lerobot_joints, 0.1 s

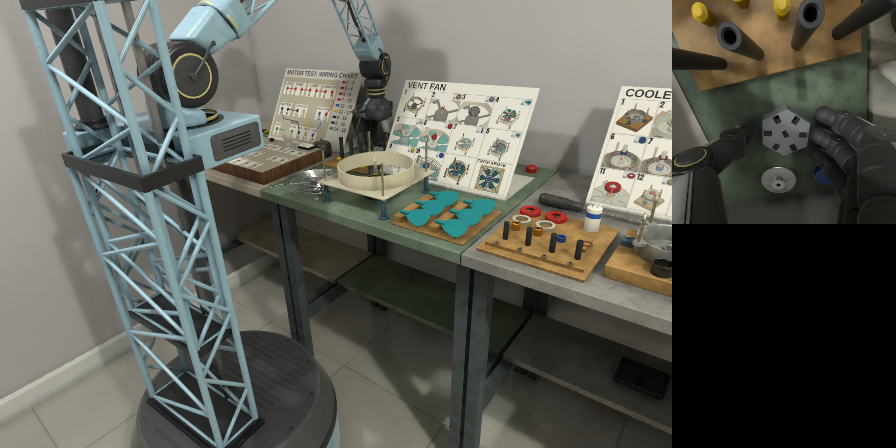R joints 8 53 7 94 -10 35 -65, 768 -44 829, -1 0 -100, 35 94 -1, 74, tips 0 -50 176, 30 47 178, 0 47 178, -30 47 178. Torso joints 555. Camera -541 -923 1322, 68 58 -45, 61 -79 -8
{"j1.pos": 8.5, "j2.pos": 52.5, "j3.pos": 7.1, "j4.pos": 94.1, "j5.pos": -10.2, "j6.pos": 34.7, "j7.pos": -65.3, "grip.pos": 49, "thumb_x.pos": 0.0, "thumb_y.pos": -50.1, "thumb_z.pos": 176.2, "index_x.pos": 30.3, "index_y.pos": 47.5, "index_z.pos": 178.1, "middle_x.pos": 0.0, "middle_y.pos": 47.1, "middle_z.pos": 178.2, "ring_x.pos": -30.3, "ring_y.pos": 47.1, "ring_z.pos": 178.2, "t1.pos": 554.8}

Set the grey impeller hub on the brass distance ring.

{"j1.pos": 8.4, "j2.pos": 53.0, "j3.pos": 7.0, "j4.pos": 94.0, "j5.pos": -10.3, "j6.pos": 34.2, "j7.pos": -65.2, "grip.pos": 49, "thumb_x.pos": 0.0, "thumb_y.pos": -50.1, "thumb_z.pos": 176.1, "index_x.pos": 30.3, "index_y.pos": 47.9, "index_z.pos": 178.1, "middle_x.pos": 0.0, "middle_y.pos": 47.5, "middle_z.pos": 178.2, "ring_x.pos": -30.3, "ring_y.pos": 47.5, "ring_z.pos": 178.2, "t1.pos": 554.9}
